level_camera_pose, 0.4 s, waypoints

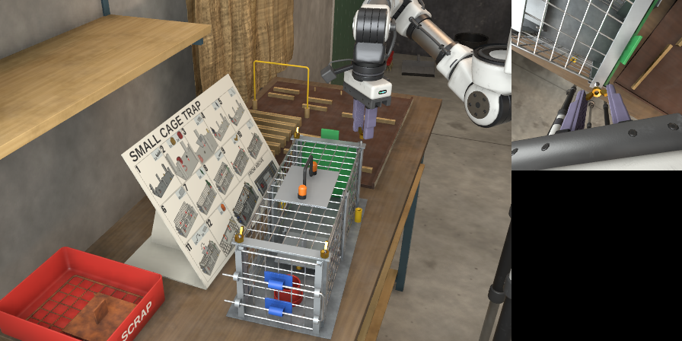R 218 535 1068, 0 100 0, -38 0 92, 31. Base. Camera 732, -1 51 86, 100 2 0
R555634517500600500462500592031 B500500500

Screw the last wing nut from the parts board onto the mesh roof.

R554635517500600500462500592000
